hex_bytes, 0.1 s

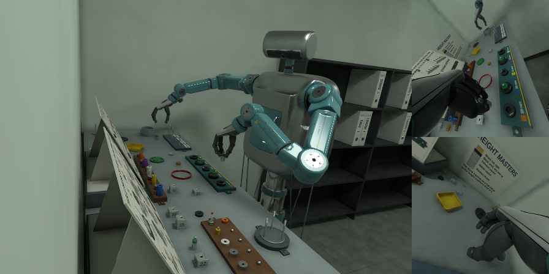R -238 374 1652, 0 100 0, -99 0 -14, 46, tips 15 16 124, 24 78 125, 6 77 125. L 109 357 1078, 0 100 0, 83 0 -55, 9, tips 14 -34 124, 24 -56 126, 5 -58 125. Base. Camera 514, 3 26 96, 100 -10 0

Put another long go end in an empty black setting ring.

800800800800800800852800800800800800800800800800800800800800800800FFF800800800800800800800800800800800800
